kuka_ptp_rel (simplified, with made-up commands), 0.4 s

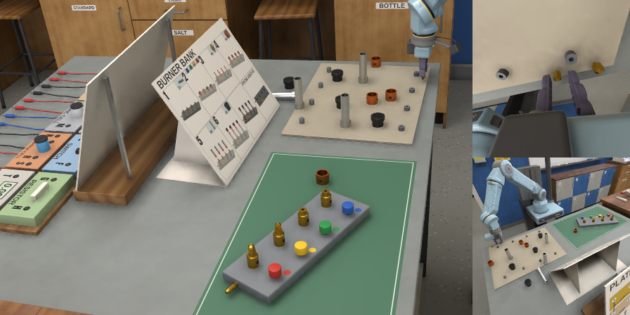R joints 66 44 11 95 -24 49 -57, 346 -472 37, 0 0 -100, -10 -100 0, 24. Torso joints 517. Base. Camera 261 1320 860, 31 -80 -52, -95 -30 -11

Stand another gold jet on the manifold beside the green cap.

PTP_REL {A1 -0.05, A2 0.46, A3 -0.08, A4 0.07, A5 0.08, A6 -0.57, A7 0.18}
GRIP(6.3)
